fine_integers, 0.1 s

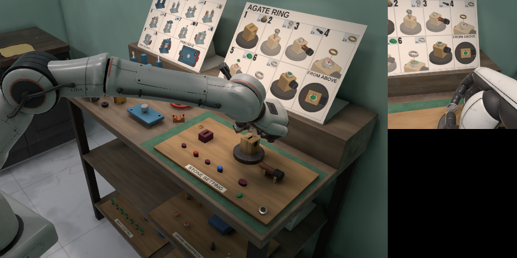R 645 -477 107, 33 45 -83, 79 -61 -2, 6, tips 25 47 154, 26 84 156, 9 64 89, -14 60 80, -31 59 72. Camera -127 -763 641, 70 44 -55, 53 -85 0
64486,-47658,10687,-24960,-12118,-7383,621,2469,4672,15430,2559,8446,15610,915,6401,8909,-1397,6014,7968,-3108,5932,7186

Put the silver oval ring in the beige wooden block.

64266,-48056,10303,-24968,-12057,-7393,0,2524,5131,15250,2627,8061,15435,916,6349,8934,-1436,5967,8009,-3038,5896,7211
